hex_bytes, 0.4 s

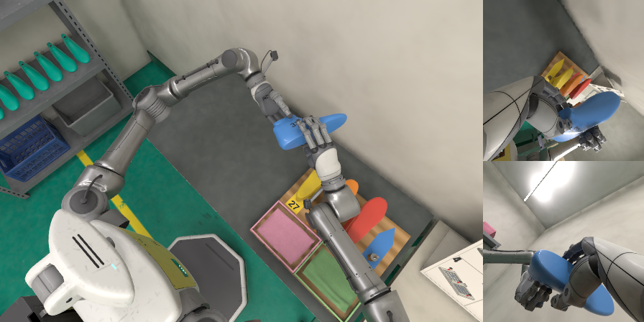R 127 655 369, -38 16 91, -9 -99 14, 75, tips 11 6 134, 25 97 136, 6 97 135, -11 98 131. L 96 666 427, 48 -25 -84, -20 -96 18, 22, tips 16 -33 134, 24 -70 135, 7 -72 135, -11 -69 130. Base. Camera 978, -7 91 40, 100 7 0

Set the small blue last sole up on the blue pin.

8008008008008008005D38137F78038017E78007FF7D18088007C9800800800800800800800EDF800800800800800800800800800800800800800800800
